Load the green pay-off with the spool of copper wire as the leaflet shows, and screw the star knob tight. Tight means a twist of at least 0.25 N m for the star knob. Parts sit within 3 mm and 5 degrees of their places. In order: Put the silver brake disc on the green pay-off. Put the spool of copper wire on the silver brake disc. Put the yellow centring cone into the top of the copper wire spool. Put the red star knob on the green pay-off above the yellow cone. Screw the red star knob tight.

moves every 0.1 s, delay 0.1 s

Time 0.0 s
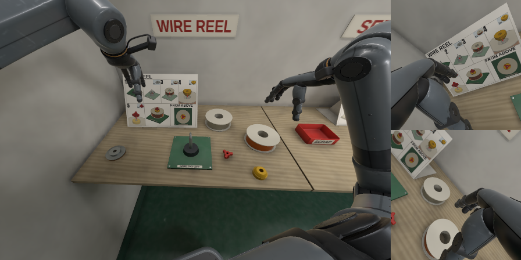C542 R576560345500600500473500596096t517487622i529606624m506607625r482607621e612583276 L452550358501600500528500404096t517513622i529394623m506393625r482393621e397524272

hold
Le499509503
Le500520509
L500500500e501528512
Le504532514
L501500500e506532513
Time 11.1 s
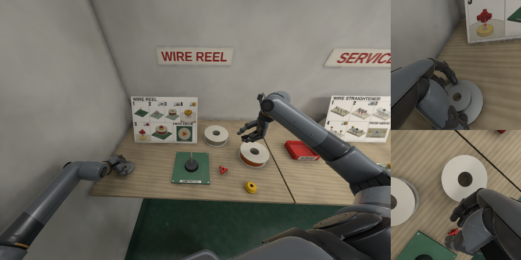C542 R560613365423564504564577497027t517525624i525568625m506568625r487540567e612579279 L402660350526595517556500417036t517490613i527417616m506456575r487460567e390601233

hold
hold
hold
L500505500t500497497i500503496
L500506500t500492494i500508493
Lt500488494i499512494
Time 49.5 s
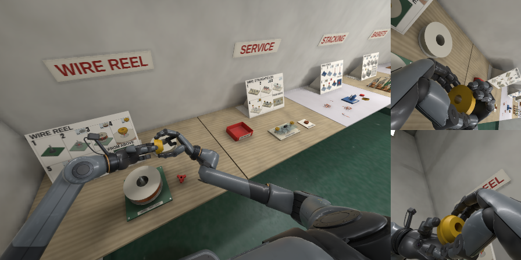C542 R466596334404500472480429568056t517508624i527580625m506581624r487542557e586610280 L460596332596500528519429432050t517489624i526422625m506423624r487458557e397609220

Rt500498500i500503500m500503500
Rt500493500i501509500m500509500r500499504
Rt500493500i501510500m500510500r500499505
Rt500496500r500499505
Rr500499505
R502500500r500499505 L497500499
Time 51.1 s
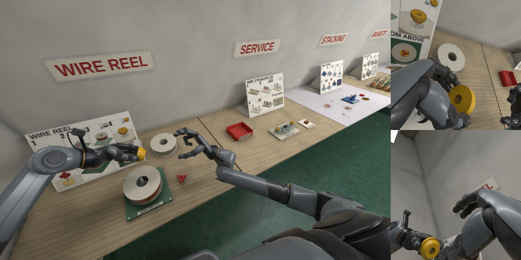C542 R489600335404500472480429568072t517502624i528591625m506591624r487540566e600602275 L440602327586551502528457414050t516489624i526422625m506423624r487458557e385597221

R527509493 L487505496507513524500
R527510493 L488505496506513524500
R526510492 L488505496506513524500
R526511492 L488505496507513524500
R526510492 L489506496507514524500
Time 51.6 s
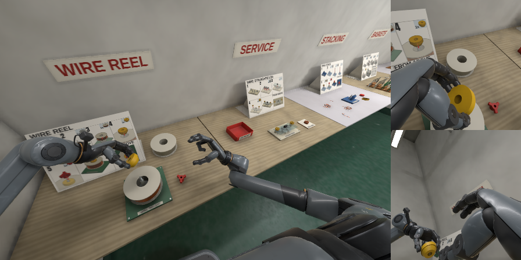C542 R502605332404500472480429568072t517502624i528591625m506591624r487540566e607596269 L433606324558581494521477405050t517489624i526422625m506423624r487458557e379587224

R526510492 L489506495507514524500
R526511493 L489506495507513524500e494487499
R527511493 L489507495507513524500e495489497
R527510492 L489508495506513524500
R524509493 L492513495506512520500
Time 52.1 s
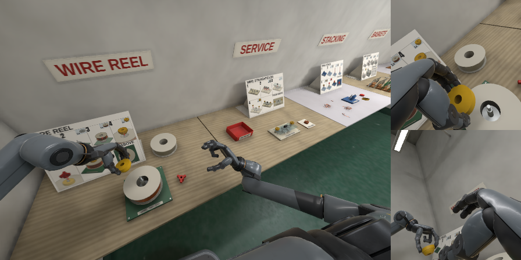C542 R516610328404500472480429568072t517502624i528591625m506591624r487540566e612591263 L426610322515599496502496400050t517489624i526422625m506423624r487458557e376579223

R520508494 L496521496504509515500
R515506496 L498523497502505509500
R510504497 L500519499501502504500t500483498r500499499
R505502498 L501512499
R502501499
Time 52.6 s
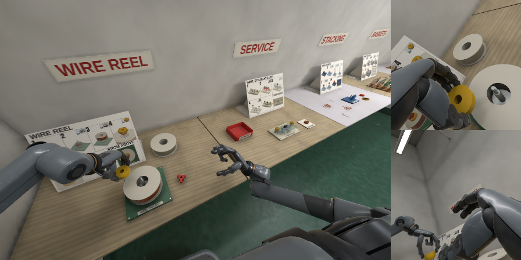C542 R524613325404500472480429568072t517502624i528591625m506591624r487540566e614589261 L424620321499600500494500400050t516489623i526422625m506423624r486457556e376579221

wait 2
L500500500
hold
L504500500
L512499500
L523498499
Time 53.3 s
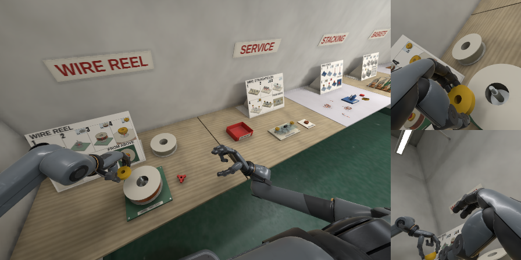C542 R524613325404500472480429568072t517502624i528591625m506591624r487540566e614589262 L428620321500600500494500400050t515489623i526422625m506423624r486457556e376580222

L533498499e507514517
L533503499
L525512499
L513516499
L505513499t502483498
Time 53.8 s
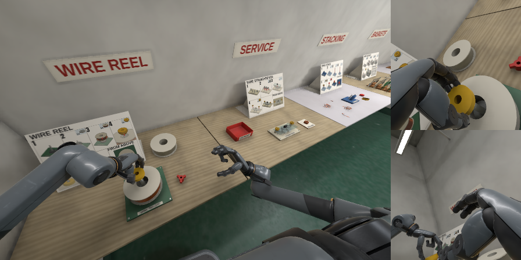C542 R524614325404500472480429568072t517502624i528591625m506591624r487540566e614589261 L440624320499600500494499400050t515489623i526422625m506423624r486457556e380587229

L500510499
L500509499
L500508500
L500507500
L500507500
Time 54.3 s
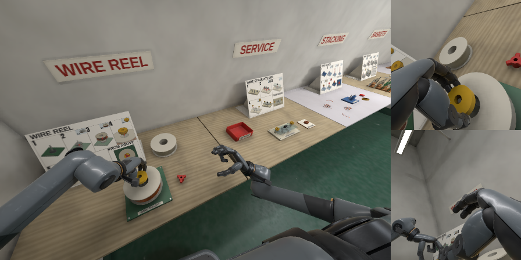C542 R524614325404500472480429568072t517502624i528591625m506591624r487540566e614589261 L440629320500600500494500400050t516489623i526422625m506423624r486457556e380588228

L500507500
L500508500
L500508500
L500508500
L500507500
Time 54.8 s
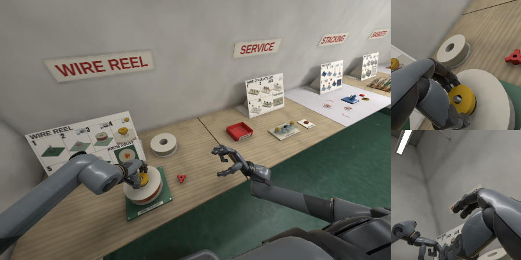C542 R524614325404500472480429568072t517502624i528591625m506591624r487540566e614589262 L440634320500600500494500400050t516489623i526422625m506423624r486457556e381589227

L500506500
L500504500
L500503500
hold
hold
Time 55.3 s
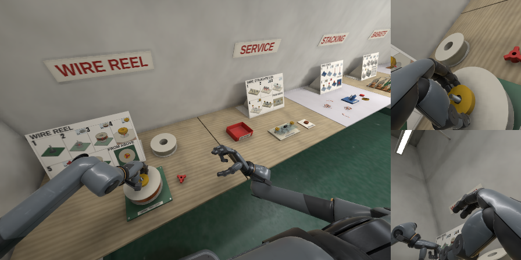C542 R524614325404500472480429568072t517502624i528591625m506591624r487540566e614589262 L440636320500600500494500400051t516490623i526422625m506423624r486457556e381590227

Lt502487499i500506499m500506499
Lt501496500i500502500m500502500
Lt500501500i500499500m500499500
Lt500501500i500499500m500499500
Lt500501500i500498500m500498500
Lt500502500i500498500m500498500
Lt500505500i501493500m500493500r500501502
Lt500507500i501491500m500491500r500501505
Lt501503500r500503506
Lt501500500i500497500m500496500r500502506
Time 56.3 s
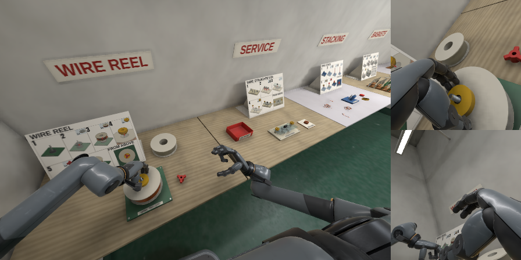C542 R524614325404500472480429568072t517502624i528591625m506591624r487540566e614589261 L440636320500600500494500400068t516497623i527412625m506413625r487459561e381590227

L500498500r500501505
L499490500r500500504e499500499
L498480500
L500470501500496500500
L505465502500492500500
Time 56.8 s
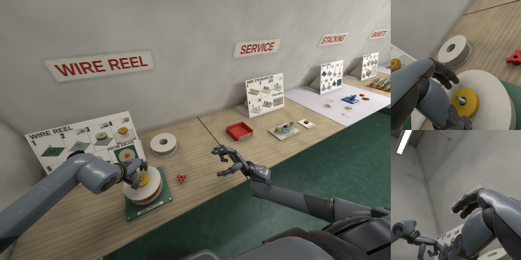C542 R524613326404500472480429568072t517502624i528591625m506591624r487540566e614589262 L440626321500600500498500400068t517496623i527411625m506411625r487460566e381588228

L516473504500485500500
L525486506500479500500
L530496507500476500500
L531502507500475500500e524509546
L531509507500475500500e524500548
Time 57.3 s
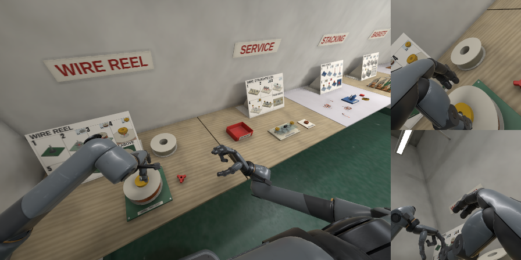C542 R524613325404500472480429568072t517502624i528591625m506591624r487540566e614589261 L454621324501600500537499407068t517496623i527411625m506411625r487460566e389592247

L530515506500476501500e526497546
L530520506500476501500e530498543
L531523506500476500500e534499539
L531524506500476500500e537499536
L529523506501477500500e538498531
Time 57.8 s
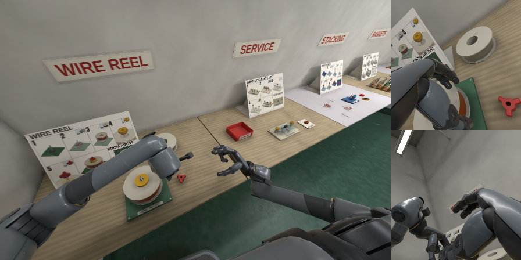C542 R524613325404500472480429568072t517502624i528591625m506591624r487540566e614589261 L469632326500600499571499430068t517496623i527411625m506411625r487460566e406592269

L525520505501480500500e534498525
L520516504500484500500e528493521
L514511503500488500500e520491516
L509507502500492500500e512493510
Le505497505
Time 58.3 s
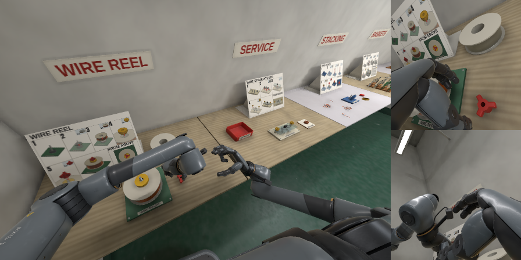C542 R524614325404500472480429568072t517502624i528591625m506591624r487540566e614589261 L478640328499600500588501452068t517496623i527411625m506411625r487460566e419589279

L501501500
hold
hold
L501507504e502496503
L503515508500501500500e504492506
L504523512e507490508
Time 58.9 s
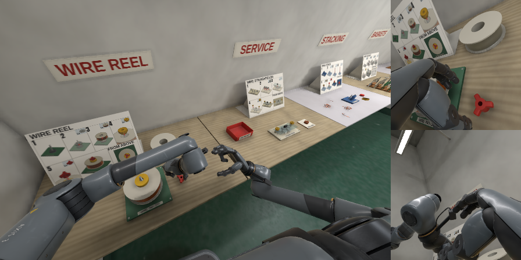C542 R524613326404500472480429568072t517502624i528591625m506591624r487540566e614589262 L479643330499600500588500452068t517496623i527411625m506411625r487460566e421587281

L504528512500501499500e509490509
L503528508500501499500e508492507
L501523503e506494505
L499515500e504495504
L499508499e502496503
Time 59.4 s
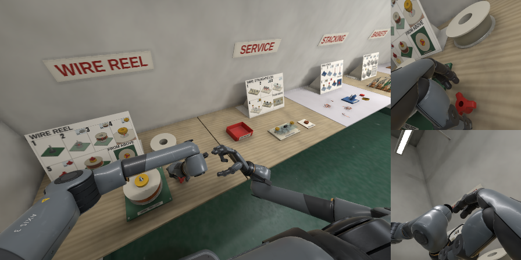C542 R524614325404500472480429568072t517502624i528591625m506591624r487540566e614589261 L481656334500600500587500451068t517496623i527411625m506411625r487460566e425583284

L500503500
hold
hold
hold
Lt500494500i499506500m500506500
Lt500488500i499511500m500511500
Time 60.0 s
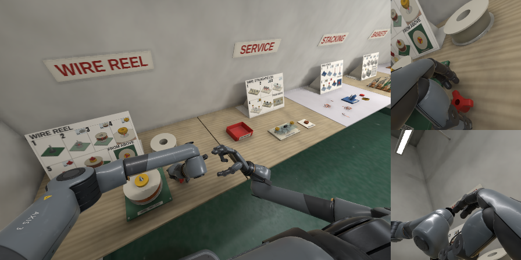C542 R524613325404500472480429568072t517502624i528591625m506591624r487540566e614589261 L481657334500600500587500451066t517495623i527412625m506412625r487460566e425582285

Lt500487500i499512500m500512500
Lt500489500i499512500m500512500
Lt500490500i499512500m500512500
Lt500491500i499512500m500512500
Lt500501500i500501500m500501500
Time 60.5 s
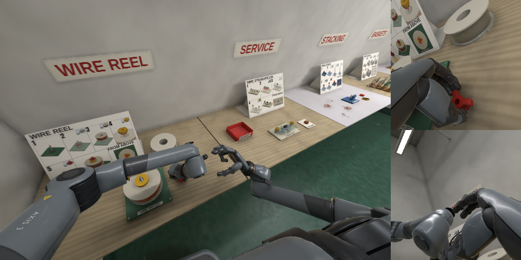C542 R524613325404500472480429568072t517502624i528591625m506591624r487540566e614589261 L481657334500600500587500451034t517480624i526429625m506431625r487460566e425582285

Lt501496499i500502499m500500499r500500499
Lt501488498i500504498m500502498r500500497
Lt501487497i500506498m500504498
Lt501486497i499509498m500507498r500500497
Lr500500497
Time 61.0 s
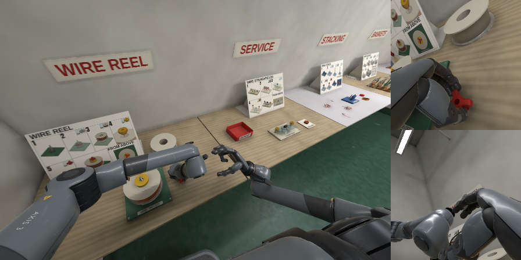C542 R524613325404500472480429568072t517502624i528591625m506591624r487540566e614589261 L481657334500600500587500451032t516479623i526429624m506431624r487460563e425582285

Lr500500497
Lt502487498i499510498m500504499r500500497
Lt502486498i499512498r500500497
L500496500
L500490500t503485497r500499498e499488505
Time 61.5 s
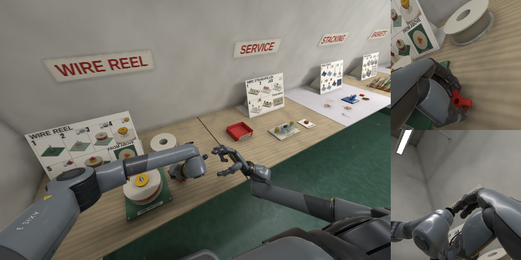C542 R524613325404500472480429568072t517502624i528591625m506591624r487540566e614589261 L481655334500600500587500451030t516478623i526429625m506434624r487460558e425582285

L499482499m500503499e499477510
L499473500500499500500r500499499e498468512
L498464499500496500500e499463512
L497455499500494500500i499513497r500499499e498460510
L494450497499491500500e497455508
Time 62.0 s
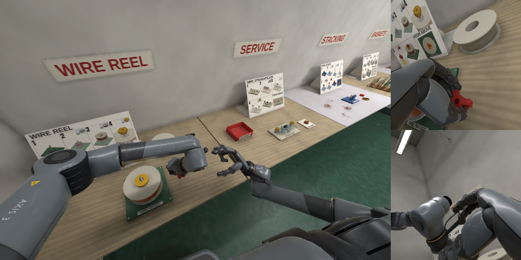C542 R524614325404500472480429568072t517502624i528591625m506591624r487540566e614589261 L480637333500600501590500456029t516478623i526429625m506435623r487458557e424565290

L489450494499489500500e495451505
Re500500501 L479458490499487501500e490451500
L467469485499487501500e482452493
L458480481499487500500e473464487
L454489479499488500500e465480482
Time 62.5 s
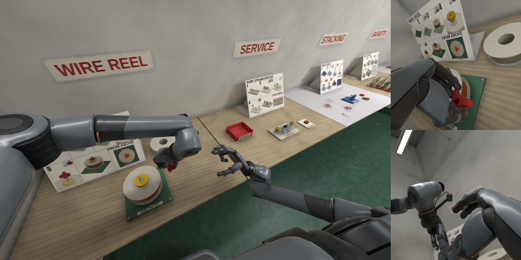C542 R524614325404500472480429568072t517502624i528591625m506591624r487540566e614589262 L465620326500600501597500478029t516478623i526429625m506435623r487458557e416541289

L452495477499489500500m500502500r500499500e464488479
L452498477499489500500e463493476
L457499480499491500500
L465501483499492501500
L476504488500494501500
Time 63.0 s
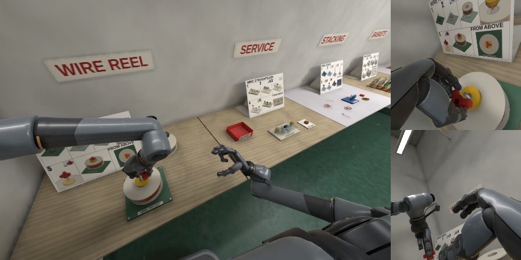C542 R524613326404500472480429568072t517502624i528591625m506591624r487540566e615589262 L444619317501600500600499493029t516478623i526429625m506435624r486457557e398537277

L488508494
L496508498
L500505500
L500501500
hold
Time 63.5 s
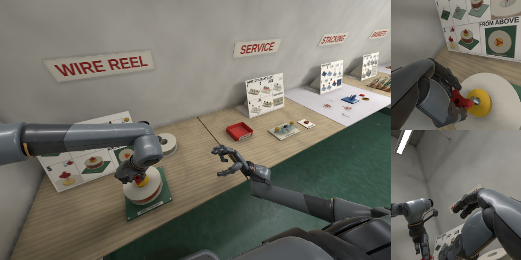C542 R524614325404500472480429568072t517502624i528591625m506591624r487540566e614589261 L441622315500600500600500495029t516478623i526429625m506435624r486457557e396539275

hold
hold
L500500504
L499501508
L498501511
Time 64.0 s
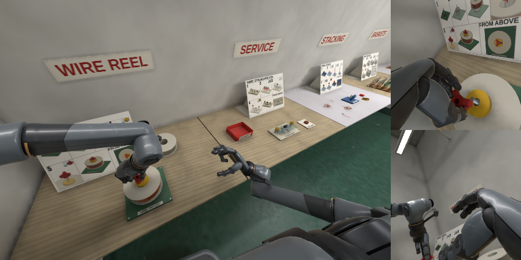C542 R524613325404500472480429568072t517502624i528591625m506591624r487540566e614589262 L440622317500600500600500495029t516478623i526429625m506435624r486457557e397539276

L498501512
L498501509
L499501504
L499501501
L500502500
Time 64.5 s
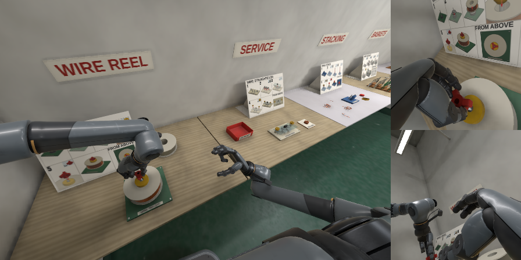C542 R524614325404500472480429568072t517502624i528591625m506591624r487540566e614589262 L440623320500600500600500495029t516478623i526429625m506435624r486457557e397539277

L499503500
L499504500t504485497m500501500
L499504499
L500503499
L500502500
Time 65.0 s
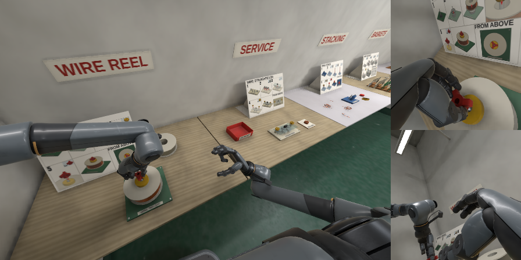C542 R524614325404500472480429568072t517502624i528591625m506591624r487540566e614589262 L439625320500600500600500495029t517478623i526429625m506435624r486457557e398540277

hold
hold
hold
L501502500
L501505500
L500506500
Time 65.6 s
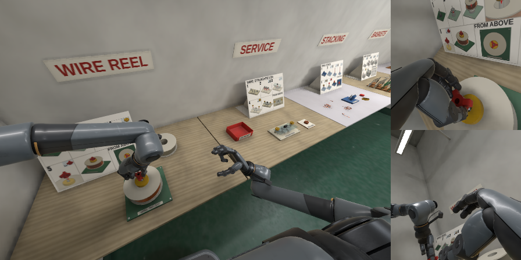C542 R524613325404500472480429568072t517502624i528591625m506591624r487540566e614589262 L440626320500600500600500495029t517478623i526429625m506435624r486457557e398541277

L500505500
L500504500
L500503500
hold
Lt501486497
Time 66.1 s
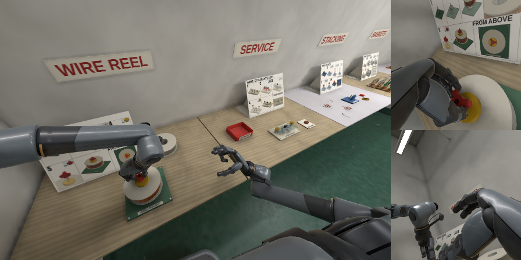C542 R524614325404500472480429568072t517502624i528591625m506591624r487540566e614589262 L440628320500600500600500495028t517477623i526429625m506434624r486457557e398542278

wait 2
Lt501493499i499507499m500501500
Lt501500500i500501500m500501500
Lt500501500i500499500m500499500
Lt500502500i500498500m500498500
Lt500502500i500498500m500497500
Lt500503500i500498500m500496500
Lt500508500i501493499m500487500r500501504
Lt499512500i501489499m500481500r500501505
Lm500479499r500501505
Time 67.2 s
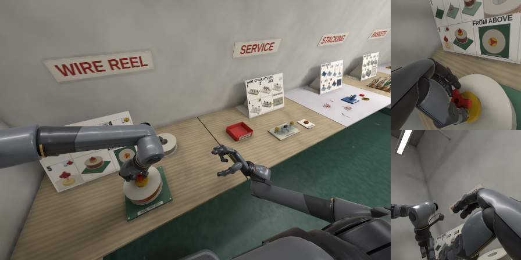C542 R524613325404500472480429568072t517502624i528591625m506591624r487540566e614589262 L440628320500600500600500495044t518484624i526422625m506425625r487458559e398542278

Lm500492500r500501505
L500500500t500502500i500499500m500500501r500501504
Lm500504500r500501504
L497500495
L492499485m500501500
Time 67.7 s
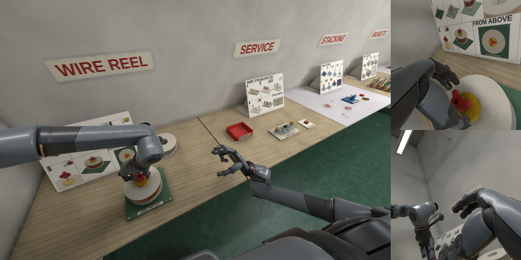C542 R524614325404500472480429568072t517502624i528591625m506591624r487540566e614589262 L440628320500600500600500495061t517492624i527415625m506414625r487459566e398542277

L482498481
L471499483499500500500
L467500497
L470501515t499497500
L484501529t500496500
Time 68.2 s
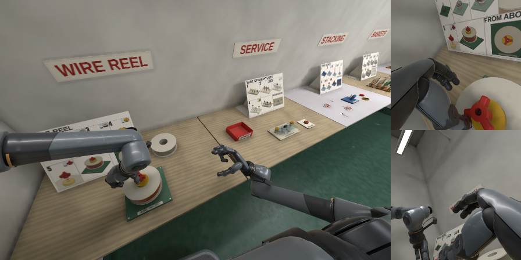C542 R524613326404500472480429568072t517502624i528591625m506591624r487540566e614589262 L427628316500600500600500495063t516495624i527415625m506415625r487460566e389539269

L505501535t501495500
L523500526
L535500508t502499500
L532500487t502502500
L519500469
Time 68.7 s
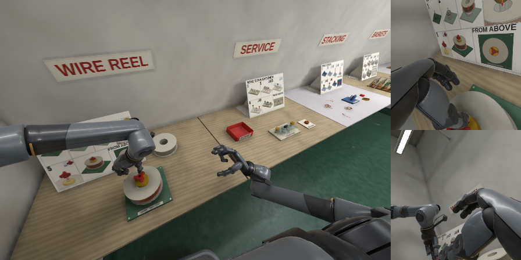C542 R524614325404500472480429568072t517502624i528591625m506591624r487540566e614589261 L436628324500600499600500495056t518487623i527415625m506415625r487460567e397542276

L499500465t500504500
L478500472t498505500
L467500489t497503500
L466501509
R499500501 L479501526t498497500
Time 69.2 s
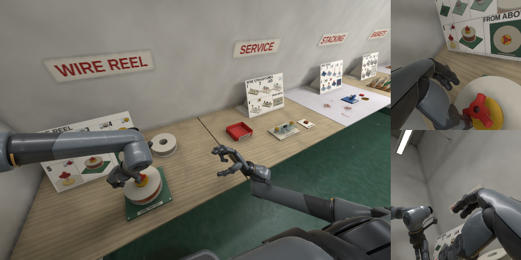C542 R524613326404500472480429568072t517502624i528591625m506591624r487540566e614589262 L427628316500600500600500495064t516496623i527415625m506415625r487460567e390540269

L498501535t500495500
L518500530
L533500515t503497501
L534500493
L525500473t502503500
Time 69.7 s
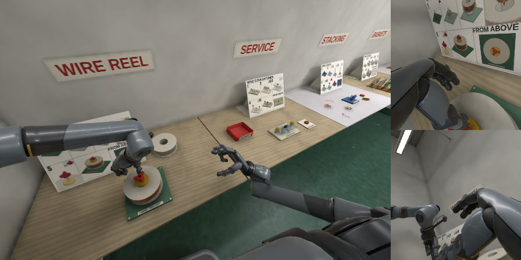C542 R523614325404500472480429568072t517502624i528591625m506591624r487540566e614589261 L435629325500600499600500495056t518487624i527415625m506415625r487459567e397542276

R501499498 L506500466t500504500
L484500468t498505500e483491482
L470500483t497503500
R498500500 L465500503
L474500521t498498499
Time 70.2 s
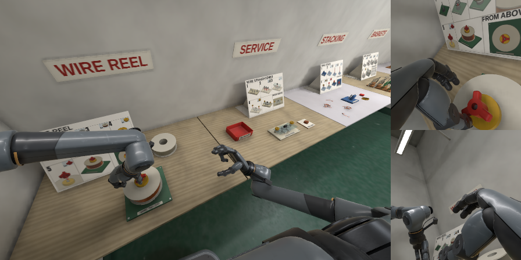C542 R524613326404500472480429568072t517502624i528591625m506591624r487540566e614589262 L429628314500600500600500495064t517495624i527415625m506415625r487460567e390539269

L492501534t499496500
L512500533t501495500
L529500521t503496500
L535500500
L529500479501500500500t502502500
